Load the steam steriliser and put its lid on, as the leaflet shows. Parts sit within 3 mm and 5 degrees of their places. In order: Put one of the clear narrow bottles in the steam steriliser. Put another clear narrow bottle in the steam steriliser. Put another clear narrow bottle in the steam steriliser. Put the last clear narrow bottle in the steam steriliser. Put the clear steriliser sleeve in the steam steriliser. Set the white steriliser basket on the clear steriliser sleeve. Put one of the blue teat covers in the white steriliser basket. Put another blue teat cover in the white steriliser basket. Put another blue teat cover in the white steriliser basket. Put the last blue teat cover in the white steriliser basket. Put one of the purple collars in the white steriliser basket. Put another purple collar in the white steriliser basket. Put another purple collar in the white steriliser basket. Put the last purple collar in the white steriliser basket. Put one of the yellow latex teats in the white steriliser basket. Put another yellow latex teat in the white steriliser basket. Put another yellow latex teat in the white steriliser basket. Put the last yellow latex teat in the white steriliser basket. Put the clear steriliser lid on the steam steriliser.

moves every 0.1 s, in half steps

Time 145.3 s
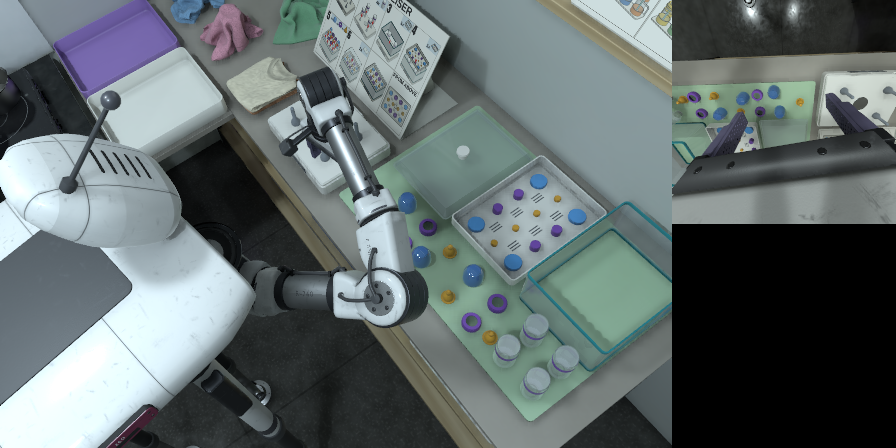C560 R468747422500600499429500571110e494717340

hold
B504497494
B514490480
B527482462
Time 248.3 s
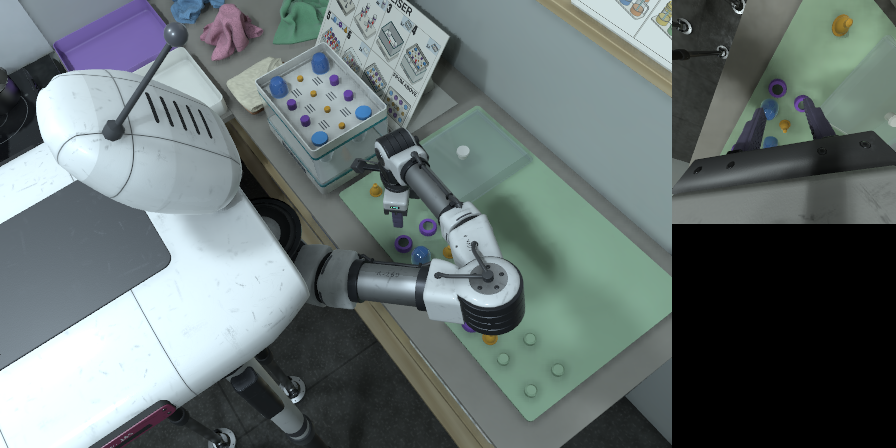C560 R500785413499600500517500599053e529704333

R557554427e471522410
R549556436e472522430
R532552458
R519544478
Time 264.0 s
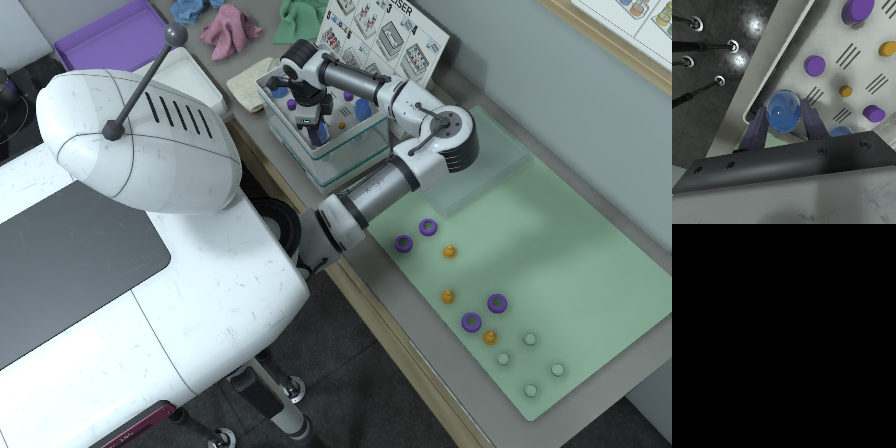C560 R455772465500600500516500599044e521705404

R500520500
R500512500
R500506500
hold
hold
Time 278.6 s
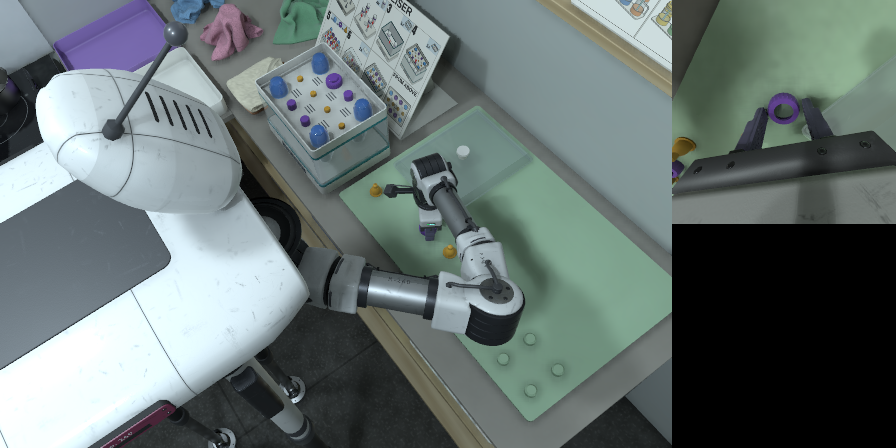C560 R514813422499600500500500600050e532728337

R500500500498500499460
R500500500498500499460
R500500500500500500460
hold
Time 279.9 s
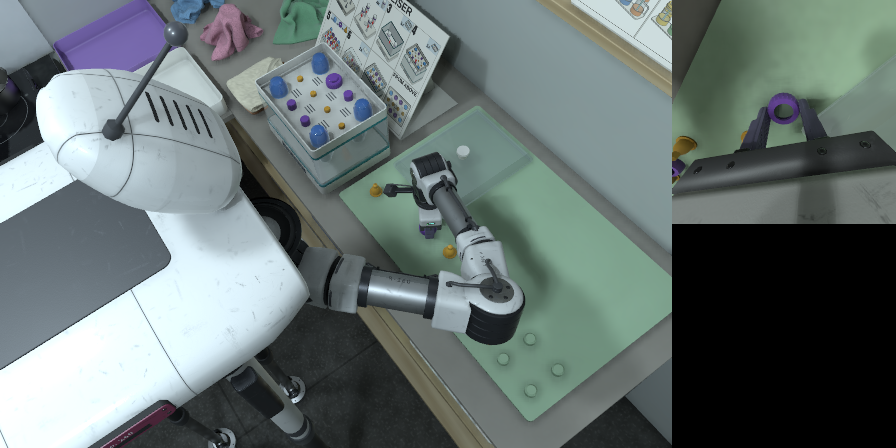C560 R514811422500600500500500600041e532727337

R486424511e504458506
R474408523
R462404535500500500500
R451410546e508454550
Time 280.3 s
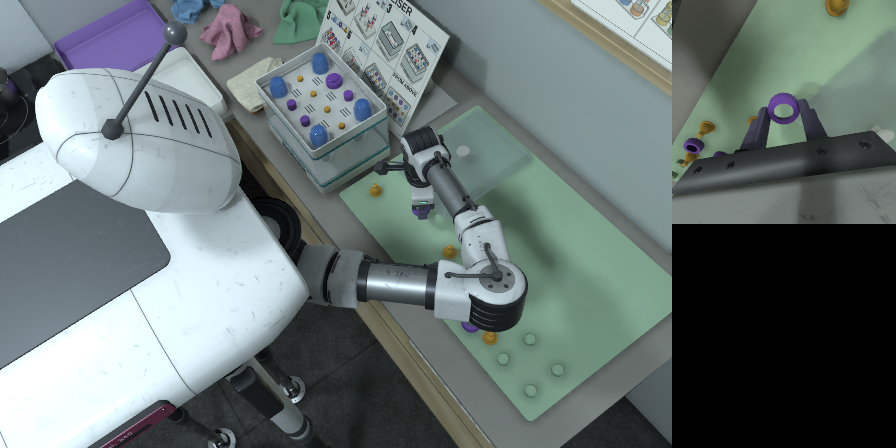C560 R509793426500600500500500600041e533718340

R441420552
R434426558
R432432564
R428440566e498470596
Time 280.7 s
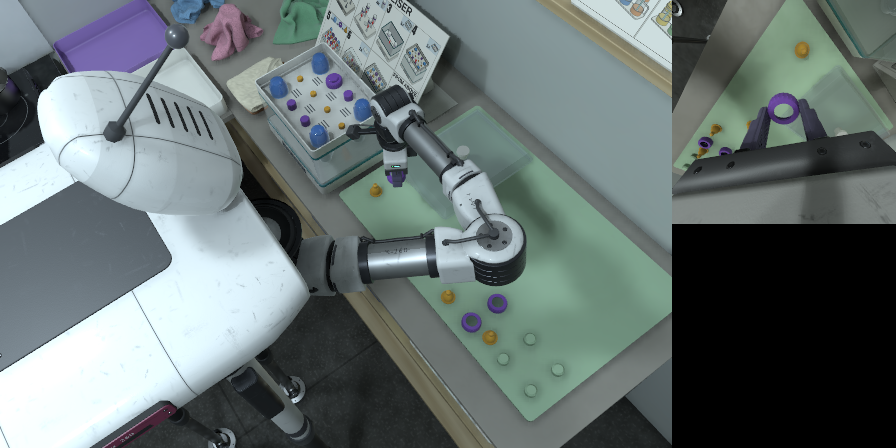C560 R496776438500600500500500600041e534710357

R426448567e492470600
R425452569e485472601
R422456570e475472603
R420460571e469472602
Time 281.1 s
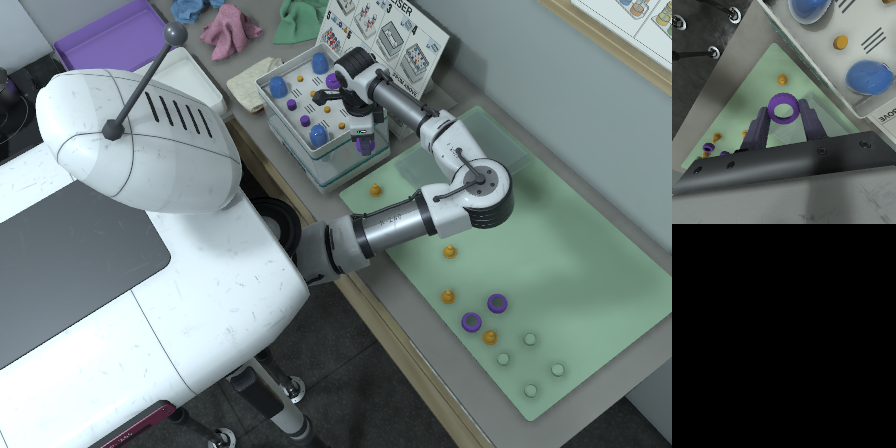C560 R480766453500600499500501600041e531704379

R419466573e465482603
R418470575e459486600
R418476575502500501500e452488597
R418480575e445488593
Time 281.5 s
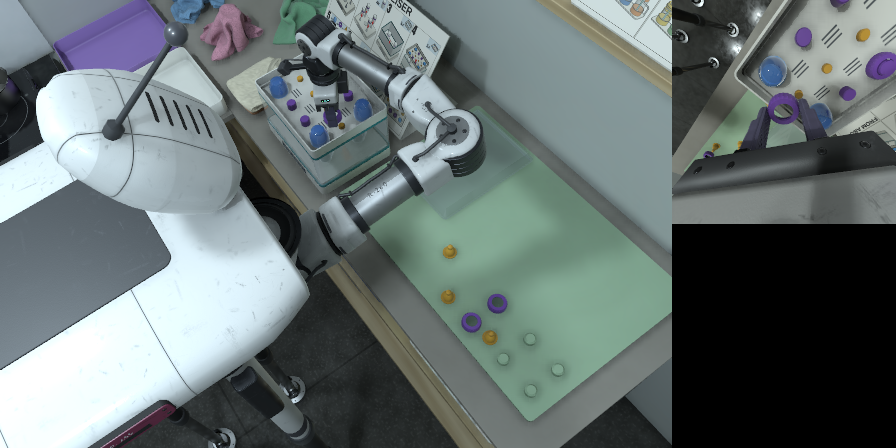C560 R462759469500600499500501600041e521700401

R416488574e440492589
R416498574e434500587
R421512572e436510579
R431526565e437516570
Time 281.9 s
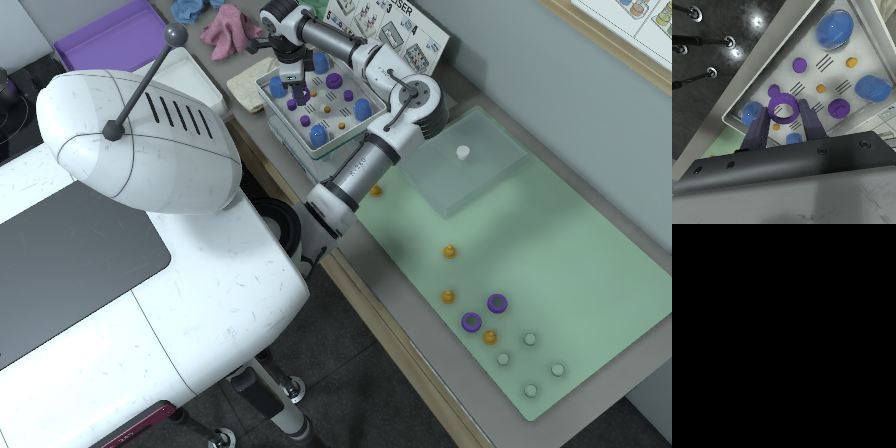C560 R445759485500600499500501600041e507700420

R451540546e456520548
R472546527
R491538511
R498524504
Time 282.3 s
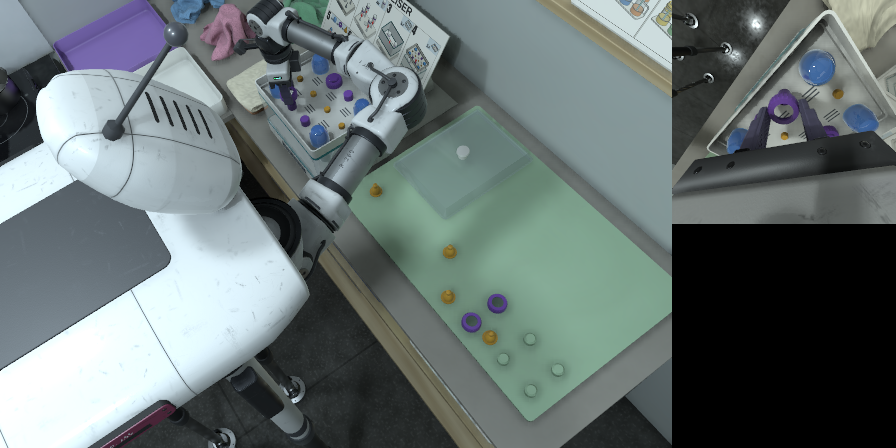C560 R437767491500600500500500600041e501704428

R501512498
R501506498
hold
hold
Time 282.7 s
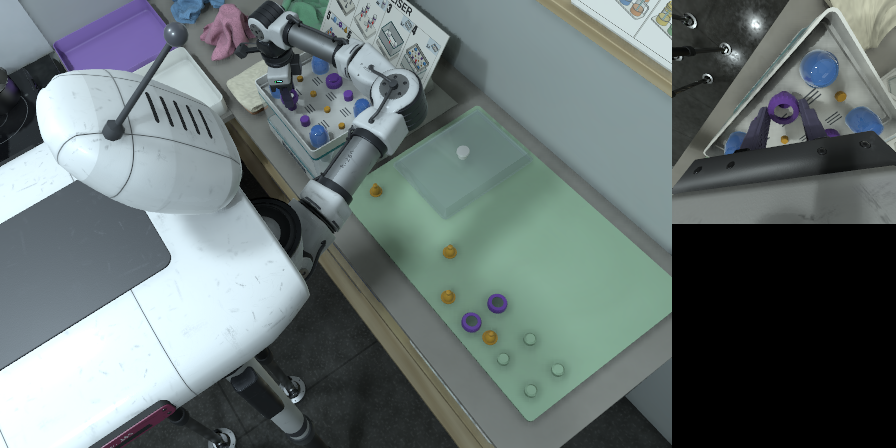C560 R437769491500600500500500600041e501705428

hold
R502518501
R501536503499500502500
R499538502
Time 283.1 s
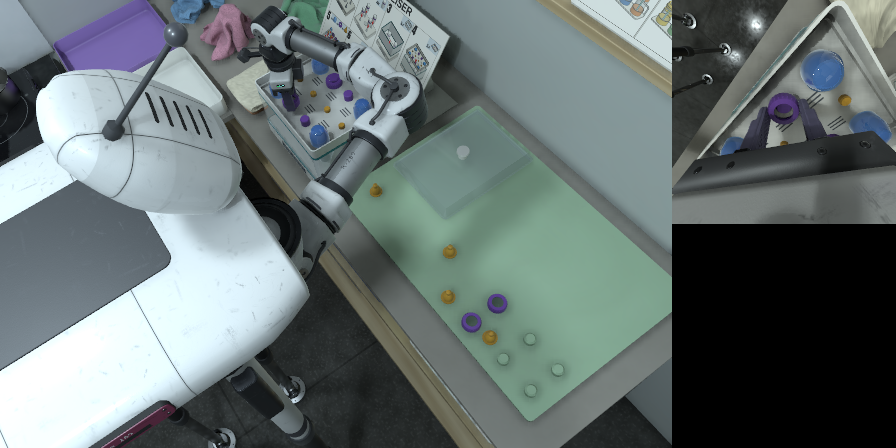C560 R437773492500600499500501600041e501708428

R500526500
R500516500
R500508500
hold
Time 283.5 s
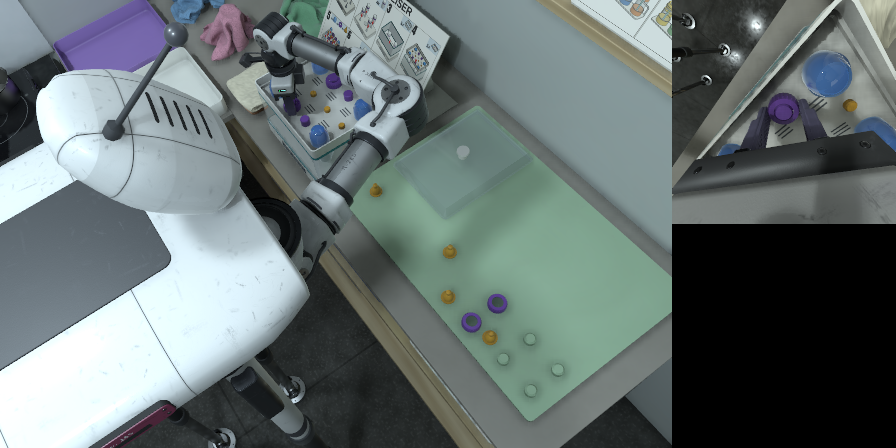C560 R437776492500600500500500600041e501710428

hold
R500500500500500500515
R500500500500500500509
hold
hold
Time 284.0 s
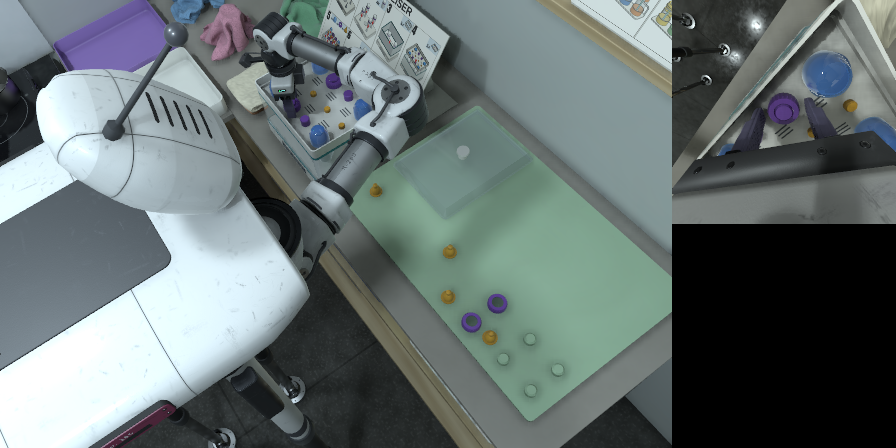C560 R437776492500600500500500600056e501710428

hold
hold
hold
hold
R503478497e502482495
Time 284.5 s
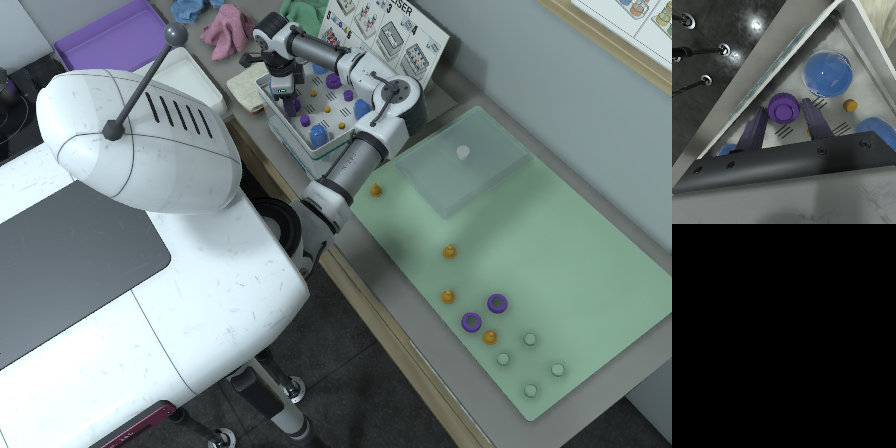C560 R437776491500600499500501600050e501710428

R509456491e508470486
R525442465e528466467
R542444440e550466443
R560458422e562472427
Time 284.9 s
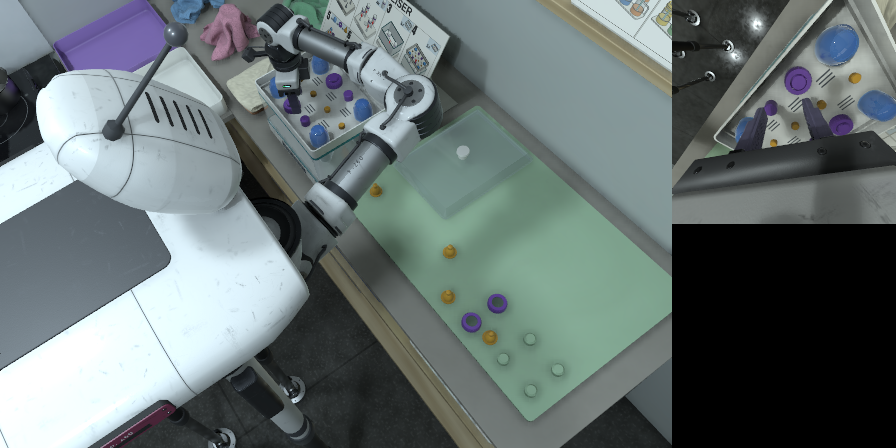C560 R442766485500600500500500600050e507703421

R566476413e567482416
R565492409e565490409
R566500407e562496403
R569504406e555500398
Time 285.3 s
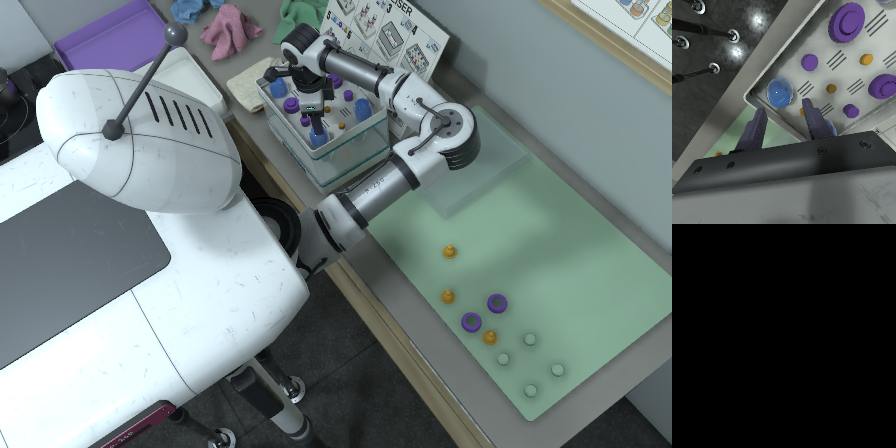C560 R458763463499600500500500600050e521700402

R570508409e551506391
R568512408e545510386
R568514408e536510382
R568516408
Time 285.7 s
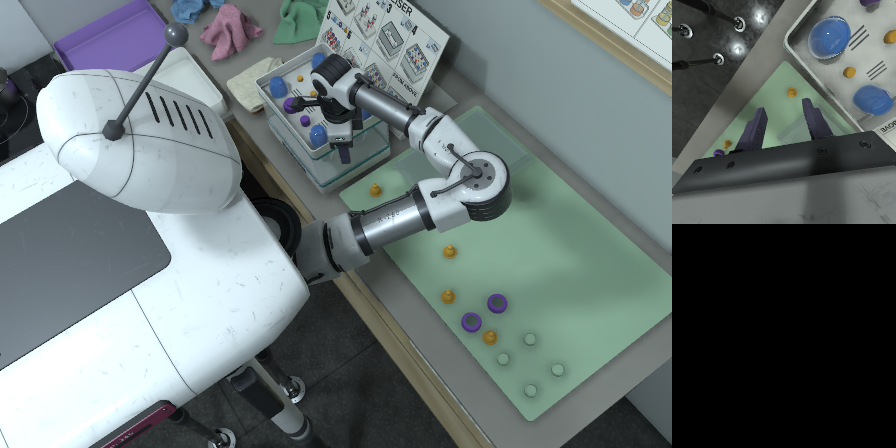C560 R471765446499600500500500600050e530702378

R568518408
R567522410
R567524410e497518371
R565524409e485514368
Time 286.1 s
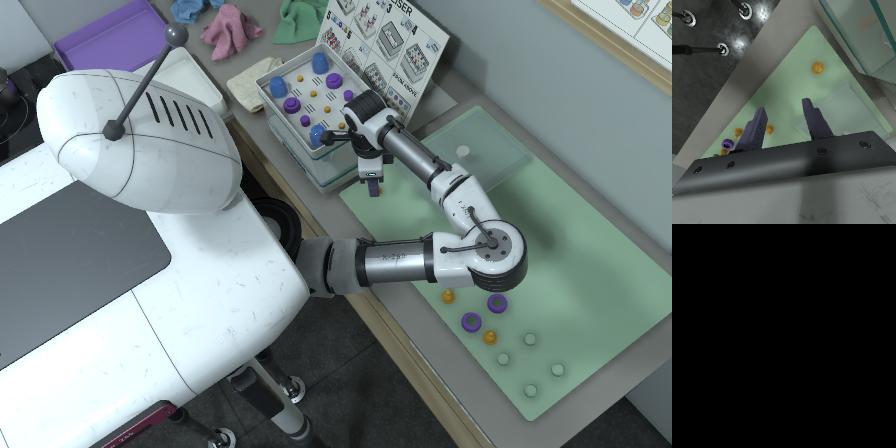C560 R487770424499600500500500600050e533707350

R565524409
R566526412499500497500
R566528412
R565530411e444520380
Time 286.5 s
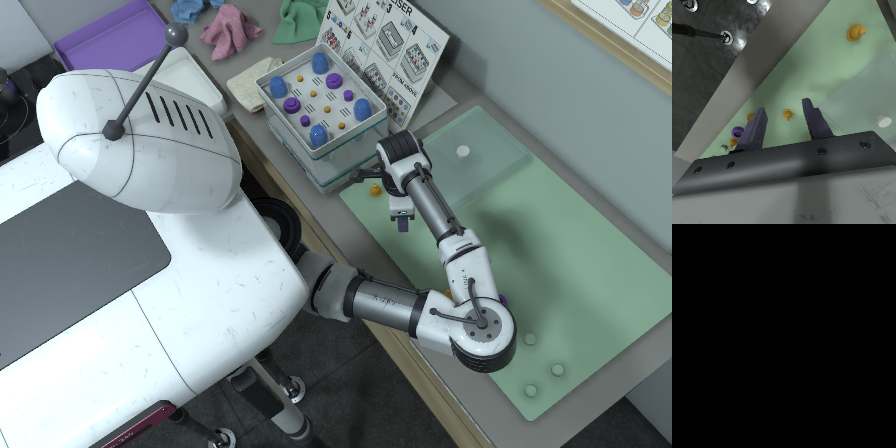C560 R501775405500600501500499600050e526712321

R565532411e436514390
R566532412
R566534413
R564536412
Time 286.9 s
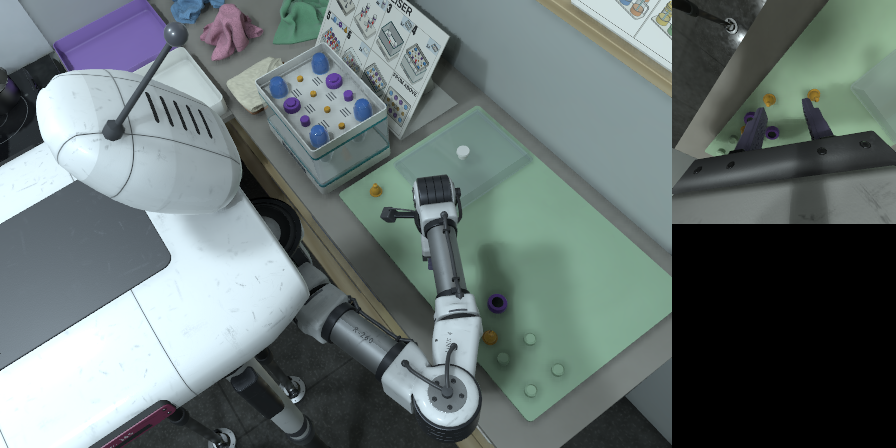C560 R515782386500600501500499600050e511716298

R563540414e433510435
R563544414e438508448
R559546417e446516460
R552548429498500499500
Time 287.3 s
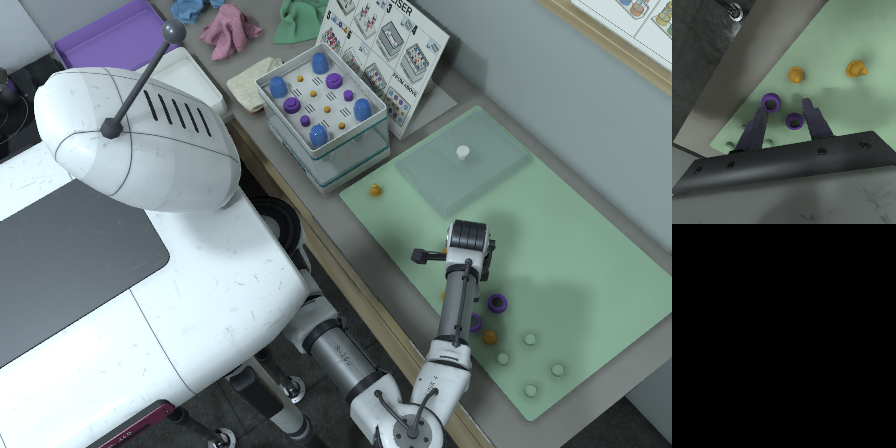C560 R527792369499600501500499600050e497720286

R541548444
R525544465
R512536483
R504522495
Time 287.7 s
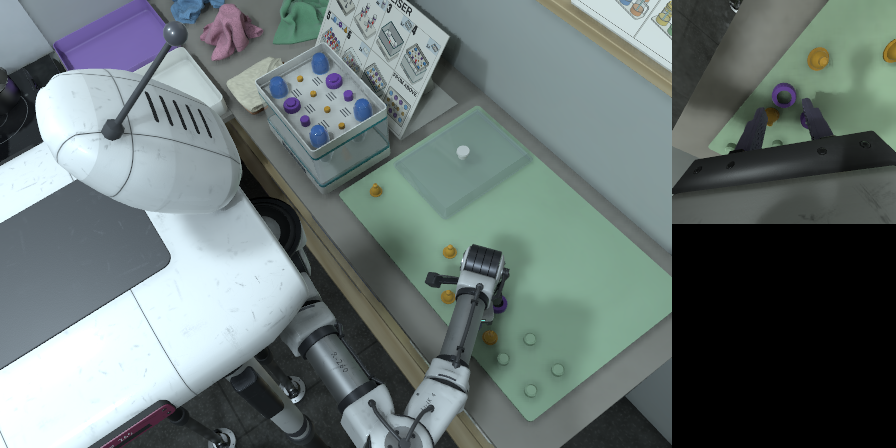C560 R532801362500600500500500600050e493724283

R500510500
hold
hold
R500522500
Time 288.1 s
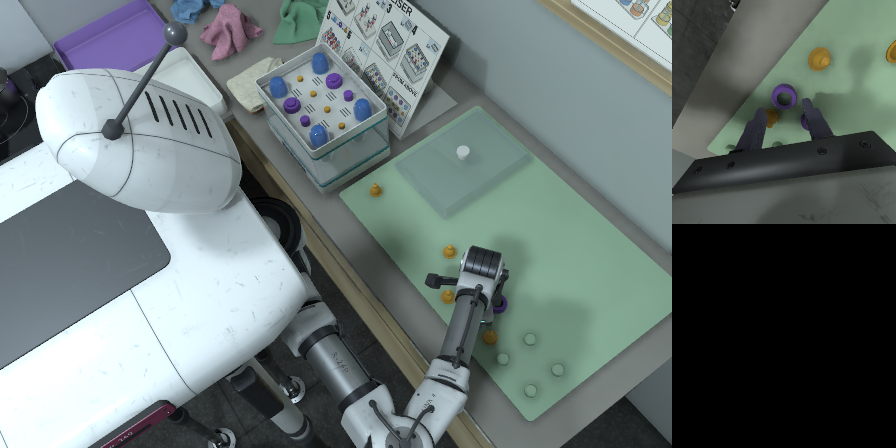C560 R532802362500600500500500600050e493725283

R500544500
R500550500e505522504
R500542500e505516504
R500528500
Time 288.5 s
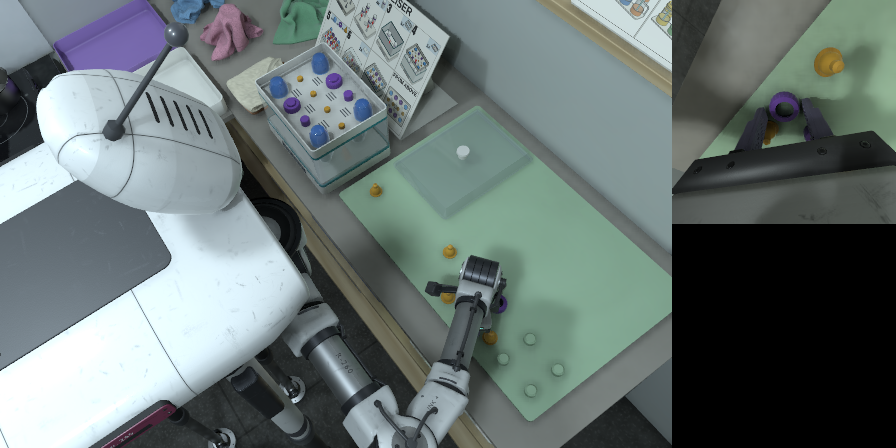C560 R532812362500600500500500600050e493729284

R500514500
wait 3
R500500500500500500460
R500500500500500500460
R500500500500500500460
hold
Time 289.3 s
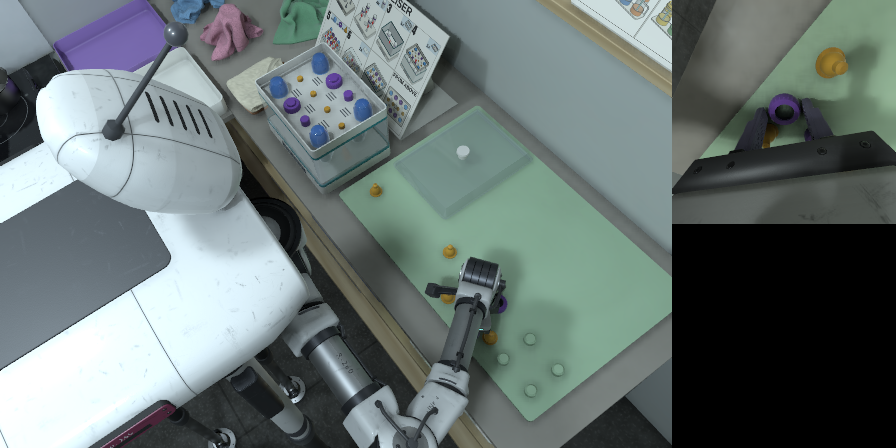C560 R532813362500600500500500600049e494730284

hold
R500500500500500500490
R500500500500500500490
R500500500500500500490
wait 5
R497478507
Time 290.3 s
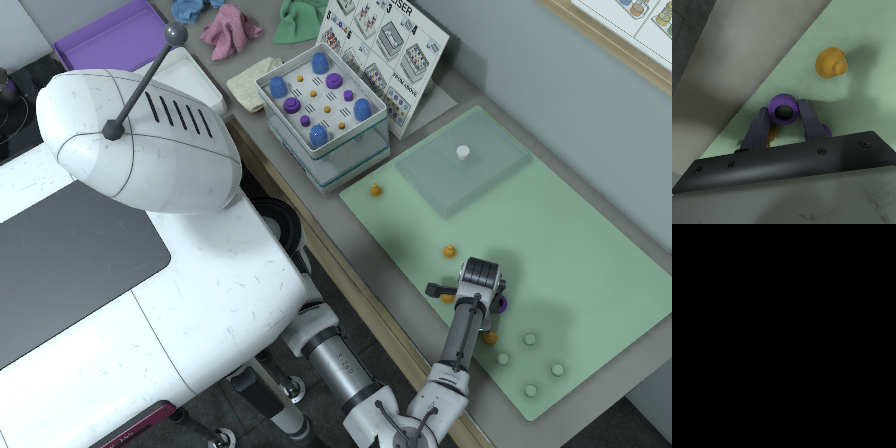C560 R532812362500600500500500600041e494730284

R492456518
R481440542
R469436569e544474529
R461440586
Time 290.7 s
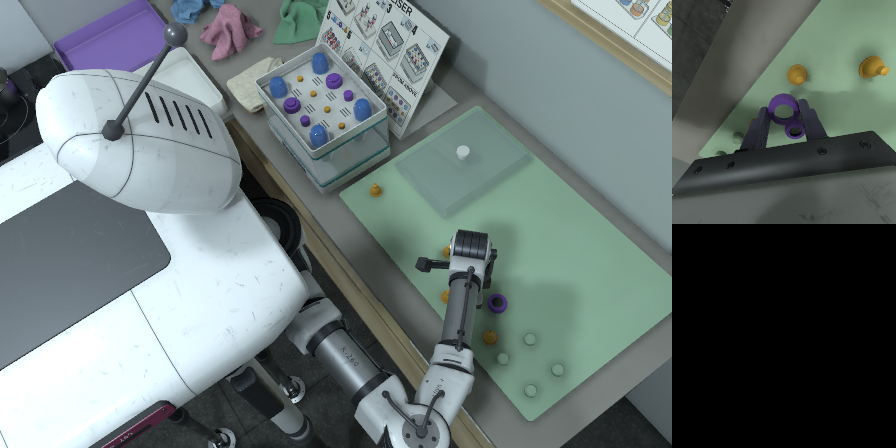C560 R527799373500600500500500600041e499726287

R459444591
R458448593
R457452595e572484574
R456454597e571482585
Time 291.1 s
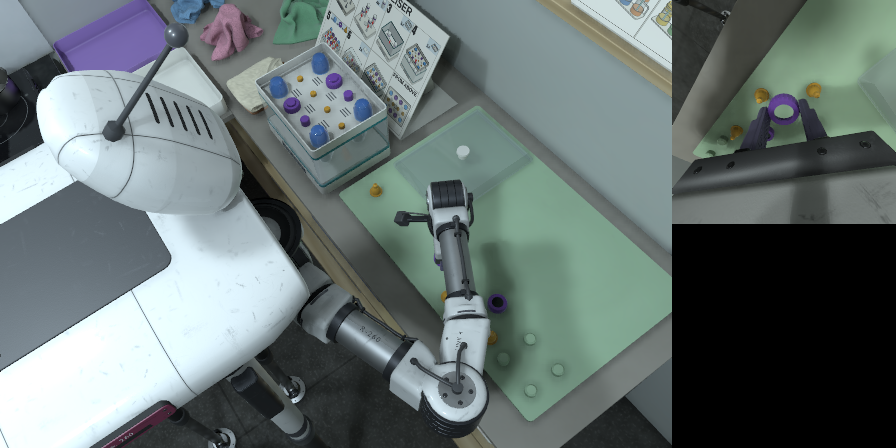C560 R518788393500600499500501600041e513723301

R455456598
R455458598
R455460598502500501500e554480608
R455460598
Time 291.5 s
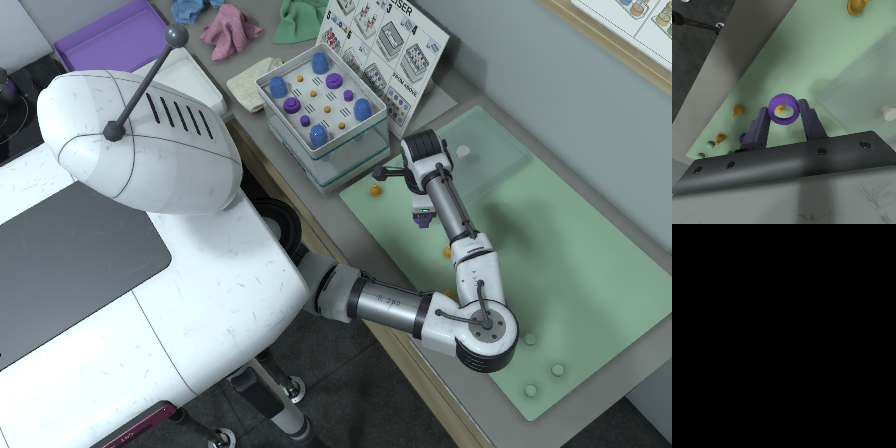C560 R509779414500600499500501600041e527719323

R455462598
R455462600
R453464599e521476619
R453466599e511478621
